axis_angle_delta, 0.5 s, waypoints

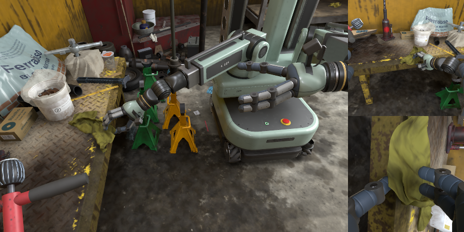R 342 -770 456, 28 -84 -46, 14 -44 89, 31, tips 0 -24 146, 12 23 147, -12 24 147. L 540 -370 759, -27 -95 -18, -96 28 0, 126, tips 0 75 145, 12 -74 147, -12 -74 147. Camera 916 -546 1024, -73 3 -68, 8 100 -4

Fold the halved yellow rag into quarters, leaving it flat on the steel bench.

right position: -0.1 0.3 1.4; gripper: 1.2; thumb: 0.0 0.9 0.0; index: 0.0 -1.1 0.0; middle: 0.0 -0.9 0.0
left position: -0.1 0.0 0.0
